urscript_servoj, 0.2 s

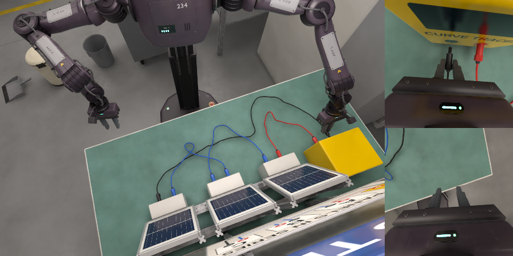R joints 61 83 -69 126 -74 -17 130, 407 -326 202, 26 0 -97, -1 -100 0, 36. L joints 77 73 -122 57 -27 16 104, 472 659 55, 34 8 -94, 25 -97 0, 18. Torso joints 882. Base. Camera 825 44 1092, -38 -2 -92, 8 99 -6
servoj([1.0673, 1.4484, -1.2091, 2.1945, -1.2885, -0.3010, 2.2670]) # right
rq_move(171) # right
servoj([1.3461, 1.2672, -2.1332, 0.9892, -0.4785, 0.2730, 1.8071]) # left
rq_move(213) # left
set_torso([0.882])
set_base([0.000, 0.000, 0.0000])

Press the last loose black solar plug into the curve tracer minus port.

servoj([1.0673, 1.4499, -1.2090, 2.1962, -1.2880, -0.3009, 2.2674]) # right
servoj([1.3479, 1.2694, -2.1330, 0.9929, -0.4802, 0.2706, 1.8061]) # left
rq_move(255) # left
set_base([0.000, 0.000, -0.0001])
